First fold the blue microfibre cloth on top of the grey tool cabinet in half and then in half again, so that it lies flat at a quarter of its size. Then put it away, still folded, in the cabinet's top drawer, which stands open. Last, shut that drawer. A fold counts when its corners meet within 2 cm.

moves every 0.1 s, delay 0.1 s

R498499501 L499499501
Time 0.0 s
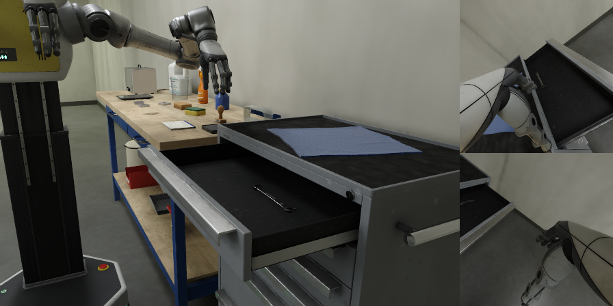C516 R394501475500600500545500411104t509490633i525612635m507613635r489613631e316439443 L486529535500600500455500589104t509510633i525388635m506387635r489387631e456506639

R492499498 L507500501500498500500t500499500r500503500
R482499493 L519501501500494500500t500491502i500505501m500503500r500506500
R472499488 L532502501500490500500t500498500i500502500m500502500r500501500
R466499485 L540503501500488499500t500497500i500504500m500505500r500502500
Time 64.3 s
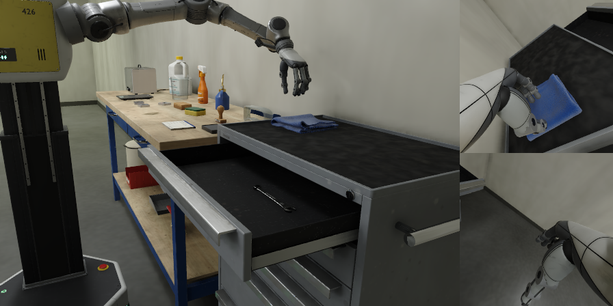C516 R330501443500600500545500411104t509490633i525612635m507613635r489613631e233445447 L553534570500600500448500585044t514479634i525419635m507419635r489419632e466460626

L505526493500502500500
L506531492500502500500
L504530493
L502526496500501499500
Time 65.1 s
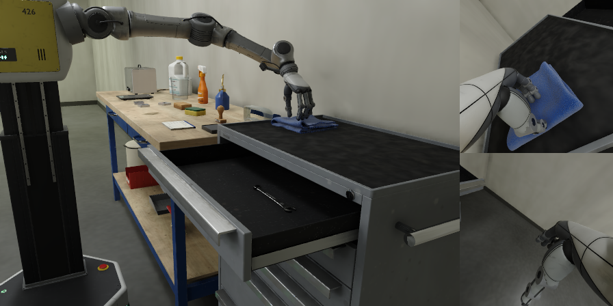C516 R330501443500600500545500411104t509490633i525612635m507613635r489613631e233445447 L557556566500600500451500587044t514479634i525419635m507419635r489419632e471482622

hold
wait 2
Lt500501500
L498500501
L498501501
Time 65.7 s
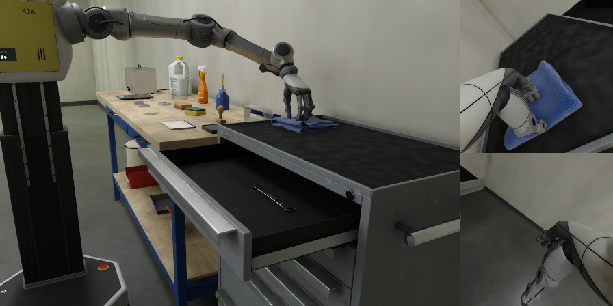C516 R330501443500600500545500411104t509490633i525612635m507613635r489613631e233445447 L557556567500600500450500587044t514480634i525419635m507419635r489419632e471482622

hold
L499501501m499499500
L499501501
L498501501i501500501
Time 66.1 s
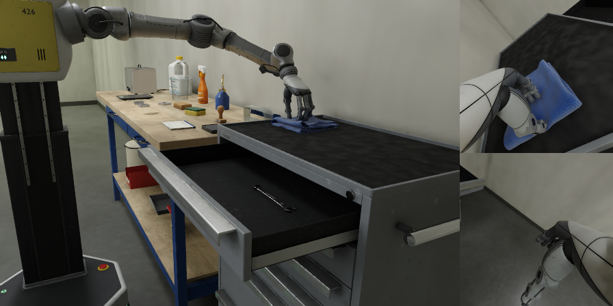C516 R330501443500600500545500411104t509490633i525612635m507613635r489613631e233445447 L557557567500600500450500587045t514480634i525419635m506419635r489419632e471483622

L498502501t500497500i500503500m500503500r500504500
Lt501495500i500505500m500504500r500505500
Li500506499r500505500
L498502501t501496500i500505500m500504500r500506500
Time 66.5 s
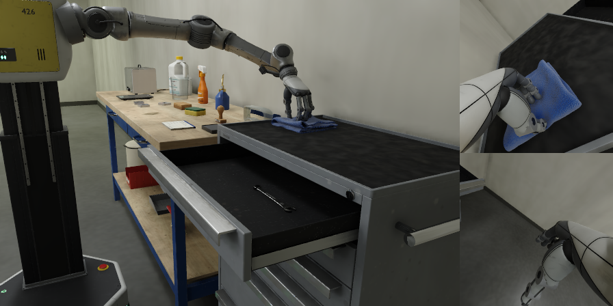C516 R330501443500600500545500411104t509490633i525612635m507613635r489613631e233445446 L557557567500600500451500587038t514476634i525422635m506422635r489423632e471483621

Lt501496500i500505500m500504500r500506500
Lr500506500
L498502501t501496500i500505500m500504501r500506500
Lt501496500i500505500r500506500
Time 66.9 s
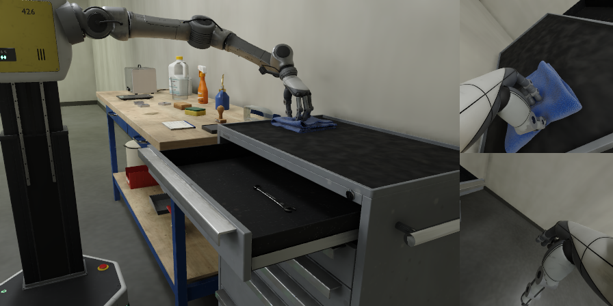C516 R330501443500600500545500411104t509490633i525612635m507613635r489613631e233445446 L557558566500600500451501587032t515474634i525426635m506426635r489428632e471484621

Lt501496500i500505500m500504501r500506499
Lt501495500i500506500m500505500r500507499
Lt501495500i500506500m500505500r500506499
L498503502t501495500i500506500m500505500r500505500
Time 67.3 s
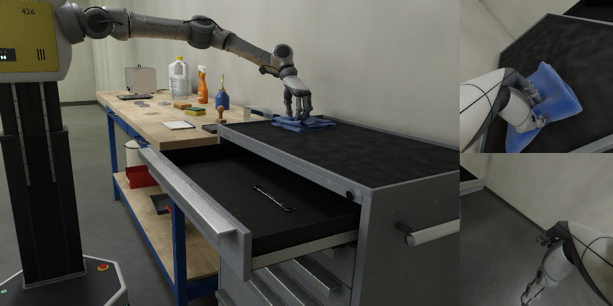C516 R330501443500600500545500411104t509490633i525612635m507613635r489613631e233445446 L557558566500600500450501587024t515471635i525431636m506431635r489436631e471484621

Lt501494500i500507500m500505500r500505500
Lt501493500i500508499m500505500r500505500
Lt500497499i500504499m500506500r500506500
L498502502i500502499m500506500r500506500
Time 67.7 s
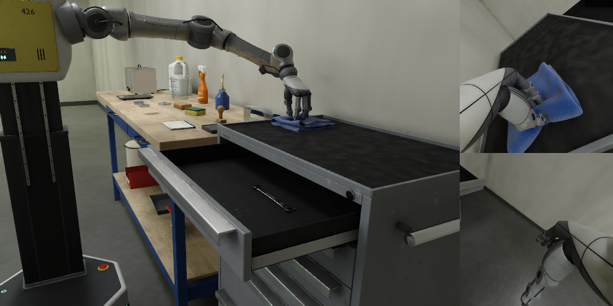C516 R330501443500600500545500411104t509490633i525612635m507613635r489613631e233445446 L557558566501600500450501587019t515470635i525435636m506434636r489440632e471484621

Lm500506499r500506499
L498503502t501495499i500503499m500502499r500502499
Lt502478494i498511496m500505497r500500499
Lt505462486i497519492m499510495
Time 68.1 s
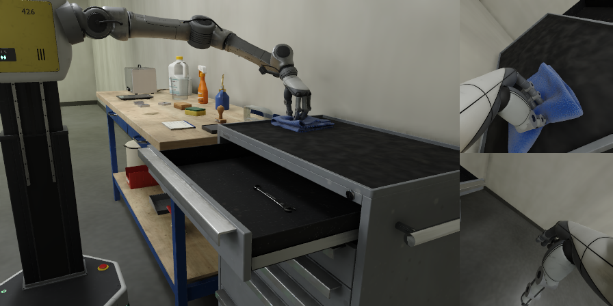C516 R330501443500600500545500411104t509490633i525612635m507613635r489613631e233445446 L557558566500600500450501587019t515471635i525436636m507437636r489443632e471484621

Lt506453477i496525488m499514493
Lt506457479
Lt505459479
Lt505460479i496524489m500514494r500502500
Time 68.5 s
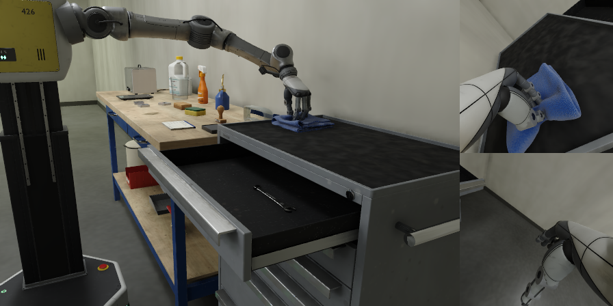C516 R330501443500600500545500411104t509490633i525612635m507613635r489613631e233445446 L557558566500600500450500587009t516463633i525438635m506437635r489442632e471484621

Lt505459479i496525489m500515494r500503500
Lt505459479
Lt506458478i495525488m499516493r500504499
L498494499499500499500t506457478i496526488
L498485496496500498500t506457478
L497475492493500497500t506457478i495526488m498516493r500504499
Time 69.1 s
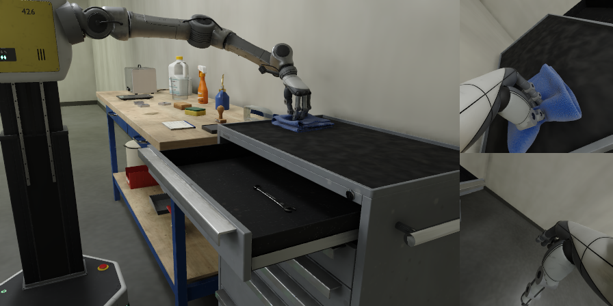C516 R331501443500600500545500411104t509490633i525612635m507613635r489613631e233445446 L557555566502600497450503587008t516463634i524439636m507438636r489443632e470482623

L495465490491501496500t506457477i496527487
L493459487490501495500t506457477m499517492r500504499
L491458484489501494500t506456477i495527487r500504499
L489461482488501494500t506456477
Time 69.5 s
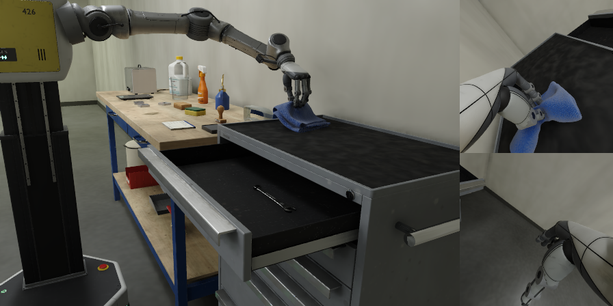C516 R330501443500600500545500411104t509490633i525612635m507613635r489613631e233445447 L555540559509598484452519586007t516462634i525439636m507439637r489444633e467474629

L487465480488502494500t506456477i494528486m499517491
L487469480489503495500t506457477m498518491r500504498
L487473482491503496500t506457477
L490480487493502497500t506457477i493528486
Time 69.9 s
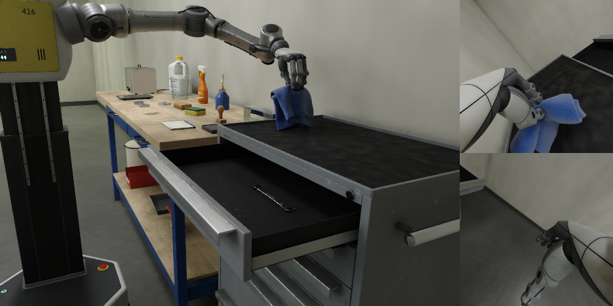C516 R330501443500600500545500411104t509490633i525612635m507613635r489613631e233445447 L552528551515594470456534583006t517461634i527439636m508438637r489445633e464473634

L494489494t506457477r500504499
Lt506457477
Lt506457477
Lt506457477
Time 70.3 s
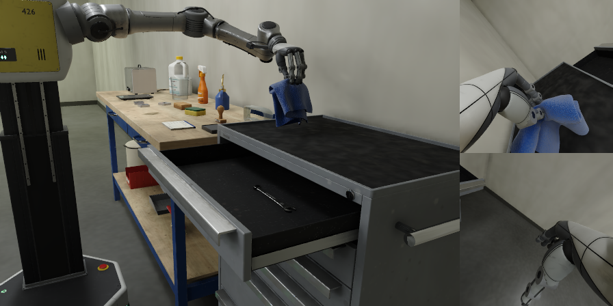C516 R330501443500600500545500411104t509490633i525612635m507613635r489613631e233445447 L550524548517593466458538582006t517461634i526439636m507438637r488445633e463473635

Lt506457477
Lt506457477i493529486
L499499500t506457477
Lt506457477
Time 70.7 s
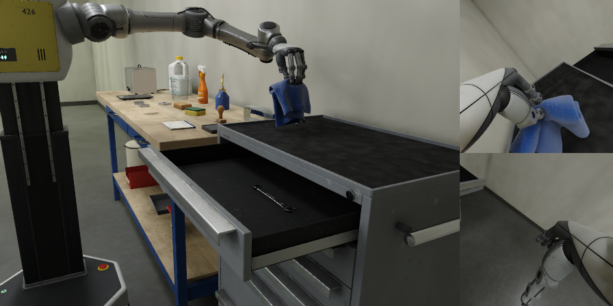C516 R330501443500600500545500411104t509490633i525612635m507613635r489613631e233445447 L550524548517592466458538582006t517461634i526440637m507438637r488446633e464474635

Lt506456477m499519491
Lt506456476
Lt506456476
Lt506455476i493529486m497519490
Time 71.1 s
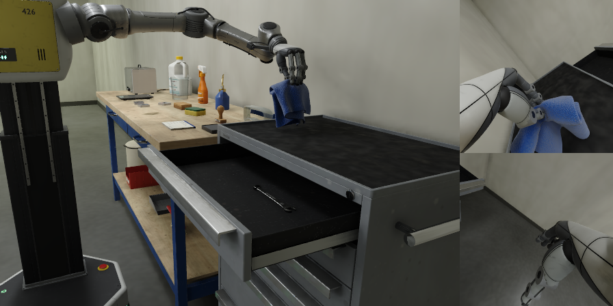C516 R330501443500600500545500411104t509490633i525612635m507613635r489613631e233445447 L550524548517592466458538582006t517461634i526440637m508439638r488446633e464474635

L498498501500501499500t506455476
Lt506455476
Lt507454475i493529485
Lt507454475i493530485m495519490
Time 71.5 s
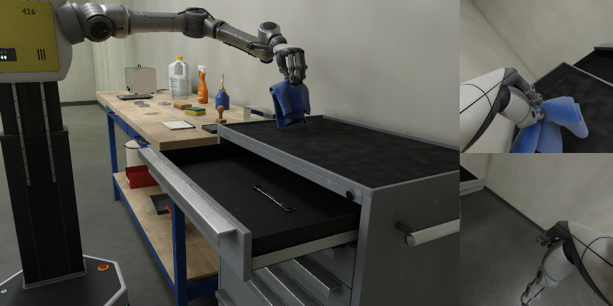C516 R330501443500600500545500411104t509490633i525612635m507613635r489613631e233445447 L550524548517592466458538583006t517462634i526440637m510440637r488446633e464474635

Lt507454475
Lt507454475
Lt507454475
Lt507454475
